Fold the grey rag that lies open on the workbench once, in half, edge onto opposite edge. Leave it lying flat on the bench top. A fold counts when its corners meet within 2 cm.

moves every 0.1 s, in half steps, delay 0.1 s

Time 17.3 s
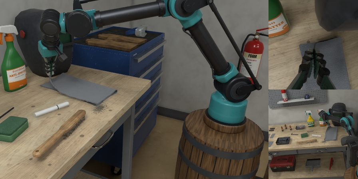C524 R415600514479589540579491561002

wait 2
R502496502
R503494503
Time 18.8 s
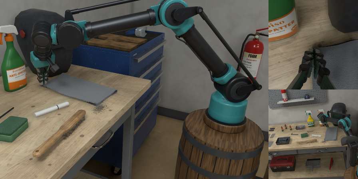C524 R408611511479589540579491561002

R502496502500500500516
hold
hold
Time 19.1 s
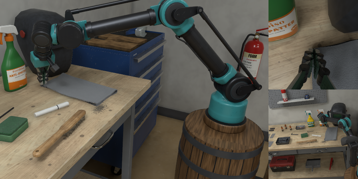C524 R408611511479589540579491561002

hold
hold
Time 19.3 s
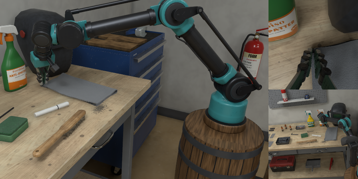C524 R408611511479589540579491561011

hold
R498498498
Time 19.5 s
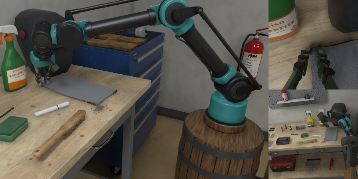C524 R408611511479589540579491561018

R490498492
R485498487
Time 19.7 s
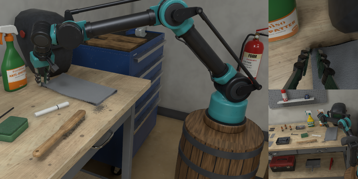C524 R407611511479589540579491561018

R485498487
R493482487500500500520
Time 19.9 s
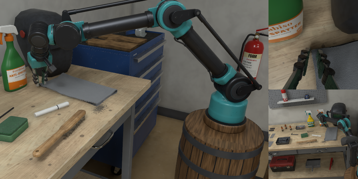C524 R404611509479589540579491561018

R505456485
R524432476
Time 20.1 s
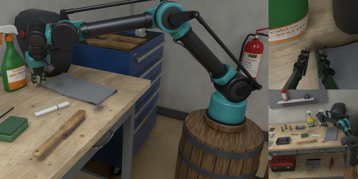C524 R404607507480589540579491561018

R546422468
R563422462498500500500
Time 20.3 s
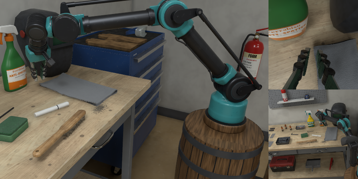C524 R407601505480589540579491561022

R573428460496500501500
R577434459491500496500
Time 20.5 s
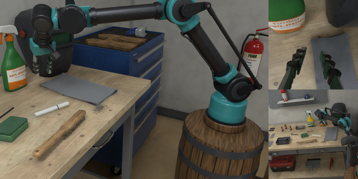C524 R414593501479590540579491561038

R581440458484502491500
R583446459477502489500
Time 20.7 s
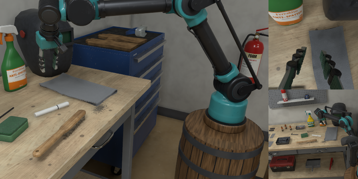C524 R422587496481591536579492561038

R585450459475502487500
R587456457477500487500
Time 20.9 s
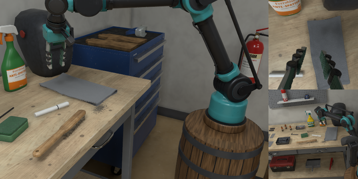C524 R431582491485595528579494561038

R588462454477500487500
R584470455477502487500
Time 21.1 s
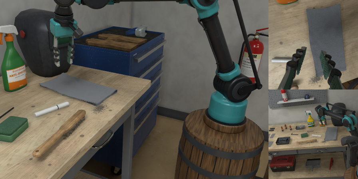C524 R441577486490597520579496561038

R577478461477502489500
R565484468479502488500
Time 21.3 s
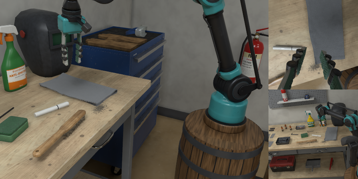C524 R449575481494599512579497561038

R548490477481500490500
R528496486486500493500
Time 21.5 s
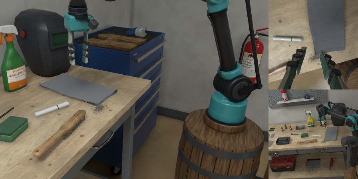C524 R456573478498600505579499561038

R513498495
hold
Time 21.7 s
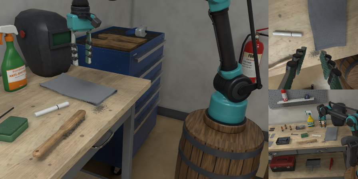C524 R458573477500600501579500561038

R502496502
hold
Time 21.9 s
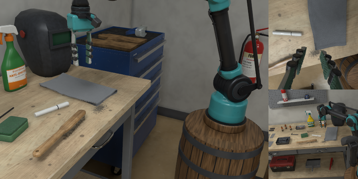C524 R458573477500600500579500561038

hold
hold
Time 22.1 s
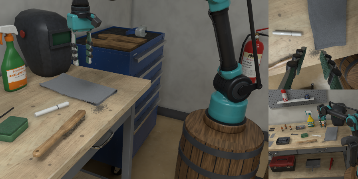C524 R458573477500600500579500561038

hold
hold
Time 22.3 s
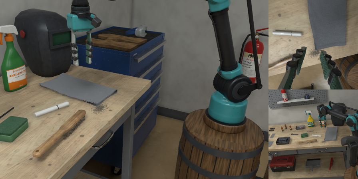C524 R458573477500600500579500561038

hold
hold
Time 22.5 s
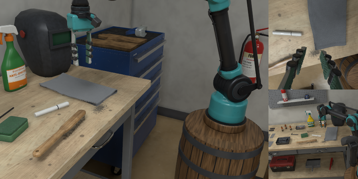C524 R458573477500600500579500561038

done
